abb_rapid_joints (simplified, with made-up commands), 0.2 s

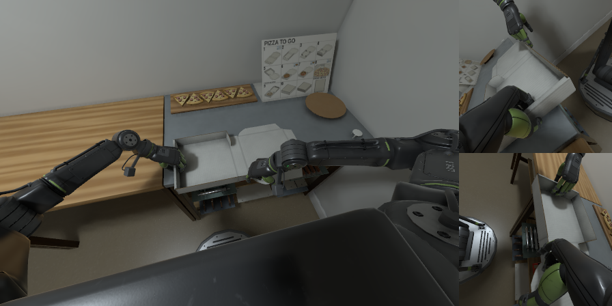R joints 56 65 -89 132 51 -57 20, 294 -187 862, -16 -21 -97, 57 78 -26, 57, tips 15 -2 124, 15 96 125, 6 44 74, -10 40 66, -21 39 59. L joints 54 42 -73 86 97 -61 -65, 442 134 837, 0 1 -100, 10 99 1, 4, tips 15 -43 123, 21 -62 124, 3 -62 124, -13 -60 121, -27 -63 109. Torso joints 476. Base. Head -13 56. Camera 90 -17 1432, 54 -12 -83, -22 -97 0
T_ROB_R: MoveAbsJ [55.8,64.9,-89.3,132.4,50.9,-57.4,20.1], v10, fine, tool0;
T_ROB_R: g_MoveTo 57.0;
T_ROB_R: Set_thumb [15.3,-2.0,124.1];
T_ROB_R: Set_index [15.2,96.1,125.4];
T_ROB_R: Set_middle [6.2,43.8,74.3];
T_ROB_R: Set_ring [-9.8,39.9,65.8];
T_ROB_R: Set_little [-21.5,39.2,59.2];
T_ROB_L: MoveAbsJ [53.7,41.8,-73.0,86.3,97.2,-61.0,-64.6], v10, fine, tool0;
T_ROB_L: g_MoveTo 4.0;
T_ROB_L: Set_thumb [15.3,-43.2,122.9];
T_ROB_L: Set_index [20.8,-62.5,123.6];
T_ROB_L: Set_middle [3.5,-61.9,123.7];
T_ROB_L: Set_ring [-12.6,-60.0,120.6];
T_ROB_L: Set_little [-27.2,-63.1,108.9];
Set_torso [476.5];
Set_base [0.0,0.0,0.0];
Set_head [-13.0,56.4];

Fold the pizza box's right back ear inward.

T_ROB_R: MoveAbsJ [57.8,62.3,-88.1,127.7,55.1,-57.4,16.9], v150, fine, tool0;
T_ROB_R: g_MoveTo 56.7;
T_ROB_R: Set_thumb [15.1,-1.1,124.1];
T_ROB_R: Set_index [14.5,95.9,125.5];
T_ROB_R: Set_middle [6.3,43.8,74.4];
T_ROB_R: Set_ring [-9.9,39.9,65.9];
T_ROB_R: Set_little [-21.3,39.2,59.3];
T_ROB_L: MoveAbsJ [53.4,41.7,-73.2,85.7,97.0,-60.8,-64.9], v20, fine, tool0;
T_ROB_L: g_MoveTo 0.0;
T_ROB_L: Set_thumb [17.7,-60.6,115.6];
T_ROB_L: Set_index [20.1,-48.0,118.4];
T_ROB_L: Set_middle [3.7,-58.4,122.6];
T_ROB_L: Set_ring [-12.5,-56.5,119.7];
T_ROB_L: Set_little [-27.1,-63.0,108.9];
Set_base [-0.1,0.0,0.0];
